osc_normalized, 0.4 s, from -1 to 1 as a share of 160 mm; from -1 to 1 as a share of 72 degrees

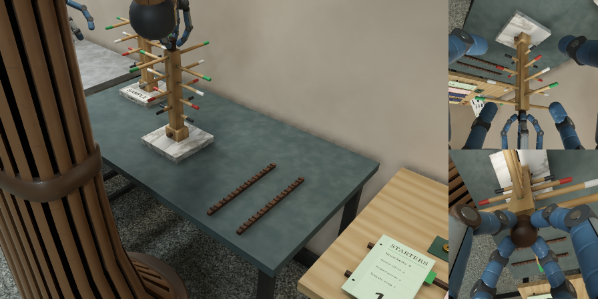R 479 17 1171, 0 0 -100, 33 -94 0, 32, tips 0 -25 178, 26 0 178, 0 27 179, -26 0 178. L 333 324 1166, 24 -49 -84, 37 84 -39, 120, tips 0 70 179, 70 0 179, 0 -70 179, -69 0 179. Camera -573 -856 1657, 70 44 -56, 53 -84 1

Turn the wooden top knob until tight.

[0.000, -0.002, 0.000, -0.005, 0.002, -0.399, 0.82, 0.000, 0.000, 0.000, 0.000, 0.000, 0.000, 0.000, 0.000, 0.000, 0.000, 0.000, 0.000, 0.000, 0.000, 0.000, 0.000, 0.000, 0.000, -0.22, 0.000, 0.000, 0.000, 0.000, 0.000, 0.000, 0.000, 0.000, 0.000, 0.000, 0.000, 0.000]
